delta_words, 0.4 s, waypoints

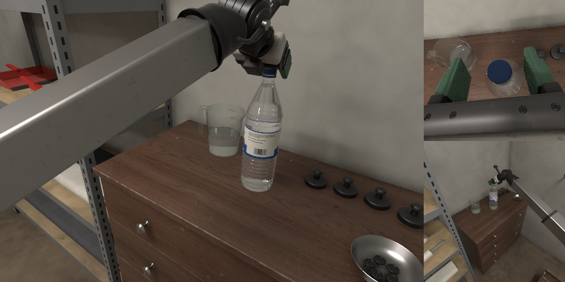R 126 134 608, 41 58 70, 86 0 -51, 72. Camera 453, 1 47 88, 100 -2 0

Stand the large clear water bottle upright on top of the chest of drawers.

R left 28 up 38 near 47 open 19
